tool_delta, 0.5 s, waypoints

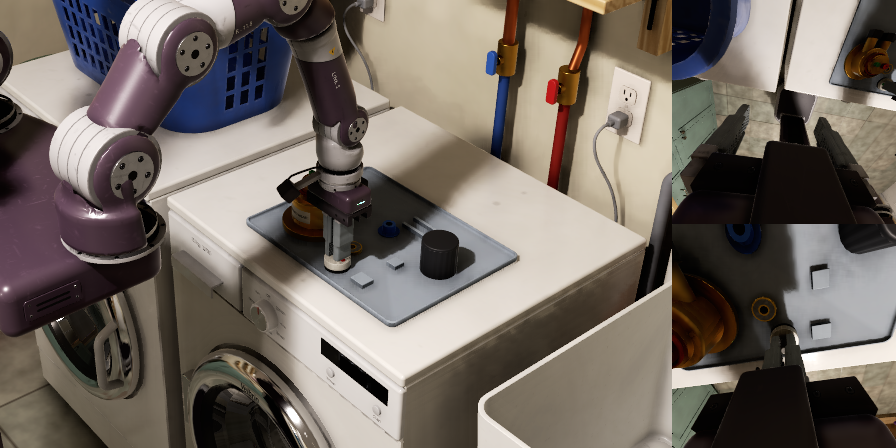R 22 993 1424, 0 100 0, 66 0 -75, 9. L -240 740 1665, 0 100 0, 65 0 -76, 94. Base. Camera 1031, 1 55 83, 100 -2 0

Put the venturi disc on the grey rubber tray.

R500500477501499500497 L500500500500500500500 B501500500
